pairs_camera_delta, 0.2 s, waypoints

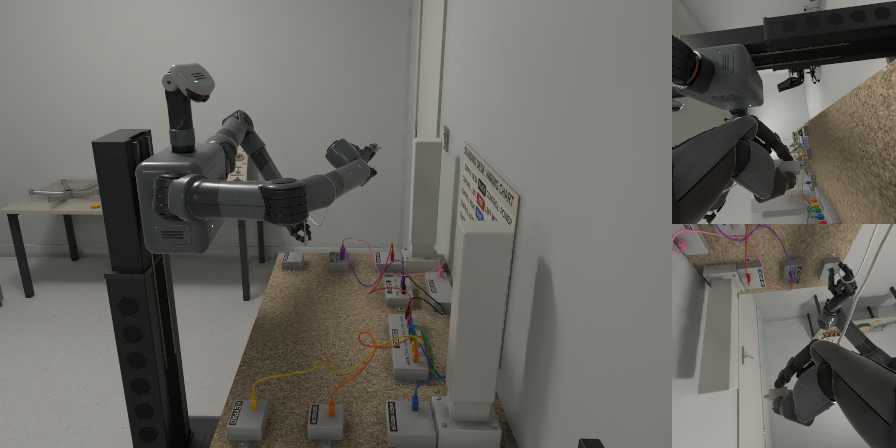R 107 -222 1615, 62 -52 59, -38 46 80, 3, tips 15 32 123, 24 58 125, 6 45 63, -14 43 56. L -105 44 1809, 50 69 -53, 71 2 70, 3, tips 17 -32 123, 24 -58 125, 6 -45 63, -14 -43 56. Base. Camera 808, 0 -94 -34

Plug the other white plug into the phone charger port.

R: position x=+11 y=+17 z=+7 rotation rx=+2.9 ry=+0.8 rz=+8.2 grip=-3 thumb thumb_x=+3 thumb_y=+9 thumb_z=-2 index index_x=-1 index_y=-10 index_z=-3 middle middle_x=+0 middle_y=+0 middle_z=+0 ring ring_x=+0 ring_y=+0 ring_z=+0 | L: position x=-11 y=-5 z=+20 rotation rx=-0.5 ry=-2.4 rz=-0.7 grip=-3 thumb thumb_x=+5 thumb_y=-18 thumb_z=-6 index index_x=-2 index_y=+19 index_z=-8 middle middle_x=+0 middle_y=+0 middle_z=+0 ring ring_x=+0 ring_y=+0 ring_z=+0 | base forward=+0 left=+0 turn_left=+0.0
